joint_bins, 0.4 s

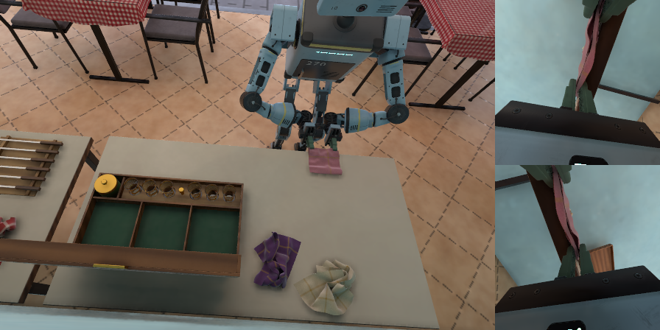R joints 76 24 -104 106 -58 -93 15, 495 -55 7, 99 7 15, -15 -1 99, 10. L joints 80 23 -109 106 -55 -96 16, 495 57 7, 99 -7 15, 15 0 -99, 8. Torso joints 371. Base. Camera 1206 -387 1022, -50 3 -86, -5 100 6

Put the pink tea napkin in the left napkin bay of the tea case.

127 129 131 131 137 131 125 14 127 129 130 131 135 131 127 12 128 128 128 128
